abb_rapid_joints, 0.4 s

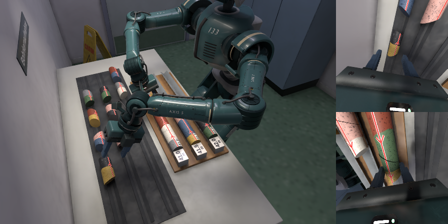R joints 93 2 -99 77 -70 86 -18, 401 60 50, -28 1 -96, 96 1 -28, 41. L joints 94 53 -93 85 77 -66 -55, 621 322 115, 49 -1 -87, -87 0 -49, 56. Torso joints 307. Base. Camera 626 800 732, -27 -66 -70, -92 39 -1
T_ROB_R: MoveAbsJ [92.7,2.5,-99.0,77.4,-69.5,86.2,-17.6], vmax, fine, tool0;
T_ROB_R: g_MoveTo 41.2;
T_ROB_L: MoveAbsJ [94.4,52.8,-93.3,84.5,76.6,-65.7,-54.7], vmax, fine, tool0;
T_ROB_L: g_MoveTo 56.2;
Set_torso [307.1];
Set_base [0.0,0.0,0.0];

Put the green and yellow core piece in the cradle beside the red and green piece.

T_ROB_R: MoveAbsJ [92.5,2.4,-99.1,77.2,-69.7,86.1,-17.7], vmax, fine, tool0;
T_ROB_R: g_MoveTo 31.4;
Set_base [0.0,0.3,0.0];
